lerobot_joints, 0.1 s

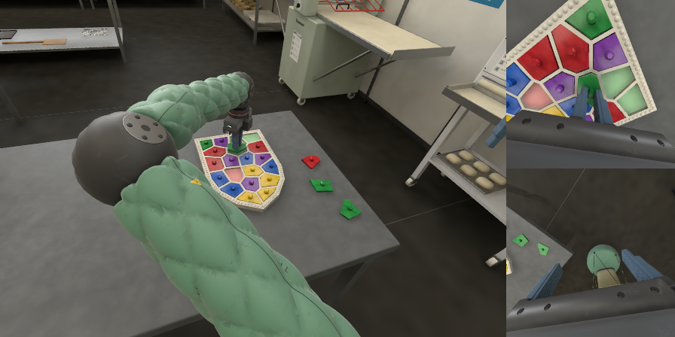R joints 101 19 -65 101 -73 115 -91, 638 68 307, 0 0 -100, 0 -100 0, 110. L joints -31 118 14 85 117 -73 84, 734 733 45, 0 0 -100, 99 -15 0, 13. Torso joints 532. Base. Camera 58 520 615, 70 15 -69, 28 -96 8
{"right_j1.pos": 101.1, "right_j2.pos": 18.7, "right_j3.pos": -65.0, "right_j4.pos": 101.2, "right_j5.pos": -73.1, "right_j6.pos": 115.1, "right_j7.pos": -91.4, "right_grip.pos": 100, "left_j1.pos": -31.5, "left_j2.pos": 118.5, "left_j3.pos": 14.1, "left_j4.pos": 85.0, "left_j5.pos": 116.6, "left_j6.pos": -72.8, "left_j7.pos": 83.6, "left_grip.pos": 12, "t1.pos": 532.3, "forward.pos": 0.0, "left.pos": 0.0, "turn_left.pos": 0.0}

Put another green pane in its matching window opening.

{"right_j1.pos": 101.1, "right_j2.pos": 18.7, "right_j3.pos": -65.0, "right_j4.pos": 101.1, "right_j5.pos": -73.1, "right_j6.pos": 115.1, "right_j7.pos": -91.5, "right_grip.pos": 100, "left_j1.pos": -31.6, "left_j2.pos": 118.4, "left_j3.pos": 14.1, "left_j4.pos": 85.1, "left_j5.pos": 116.5, "left_j6.pos": -72.5, "left_j7.pos": 83.7, "left_grip.pos": 8, "t1.pos": 532.3, "forward.pos": 0.0, "left.pos": 0.0, "turn_left.pos": 0.0}
